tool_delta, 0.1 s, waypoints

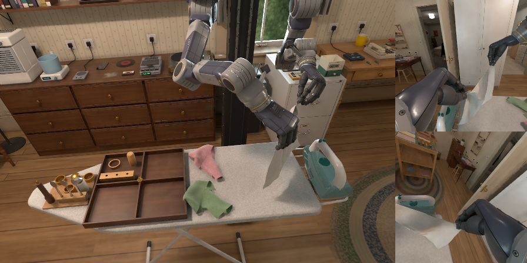R 226 467 514, 18 98 9, 80 -9 -59, 0, tips 14 44 125, 21 52 126, 4 50 127, -12 47 122, -28 49 109. L 350 468 723, -43 76 -49, -44 31 85, 0, tips 15 -40 125, 23 -50 126, 4 -49 127, -13 -47 122, -28 -49 109. Base. Camera 1649, -3 64 77, 100 5 0

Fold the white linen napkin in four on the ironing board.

R499501499500500500500t503521492i498486495m501492496r500500500l500500500 L500501499500500500500t502479492i497511495m500507496r500499500 B499500500
